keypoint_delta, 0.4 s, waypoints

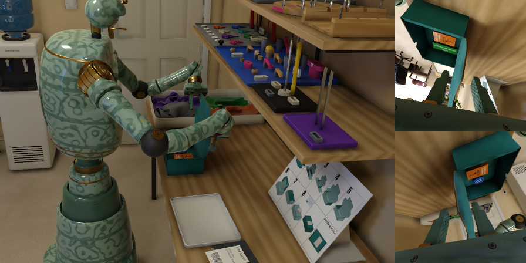R 87 752 1508, -14 68 72, -99 -8 -12, 40. L 31 751 1827, 9 67 -74, 98 7 19, 40. Base. Camera 1689, 2 43 90, 100 -4 0

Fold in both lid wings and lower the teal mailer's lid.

R495518520501500501500500501 L503517480500500500500500500 B500500500
